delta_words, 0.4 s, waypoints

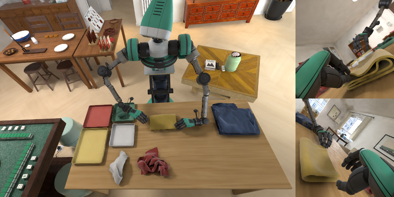R -123 1022 577, 51 81 -30, 70 -59 -41, 37, tips 15 21 124, 21 72 125, 4 73 126, -13 73 122, -28 75 109. L 134 1067 536, -82 56 -14, 55 83 9, 0, tips 14 -39 125, 21 -54 127, 5 -51 125, -12 -47 122, -28 -49 109. Base. Camera 1108, -7 79 61, 100 9 0

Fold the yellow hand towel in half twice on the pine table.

R right 0t500500500i500500500m500501501r500500500l500499500 L up 1 open 18t501514499i500486499m500486499r499478500l499480500 B500500500
